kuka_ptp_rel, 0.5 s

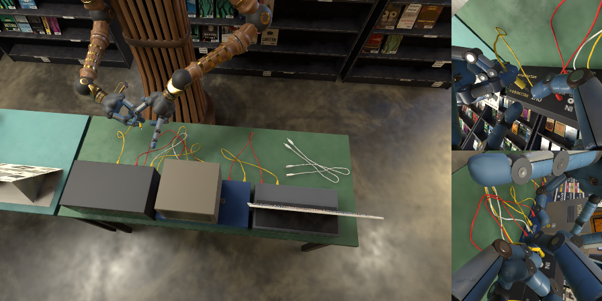R joints 9 -18 -12 108 60 -67 -21, 498 44 975, 35 85 -40, 87 -13 48, 0, tips 0 17 153, 10 0 179, 0 -24 111, -10 0 179. L joints 89 49 -129 120 48 -39 -28, 518 91 999, 38 -64 -67, -17 66 -73, 25, tips 0 23 163, 144 0 160, 0 -22 163, -143 0 160. Torso joints 588. Base. Camera 1104 538 2061, -41 -6 -91, -9 100 -3

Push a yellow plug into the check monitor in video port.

R: PTP_REL {A1 -0.08, A2 0.02, A3 -0.20, A4 0.02, A5 -0.24, A6 0.21, A7 0.18}
L: PTP_REL {A1 0.04, A2 0.26, A3 -0.04, A4 -0.09, A5 0.41, A6 0.34, A7 -0.25}
L: GRIP(25.5)
SET_base({forward -0.1, left 24.0, turn_left -0.05})
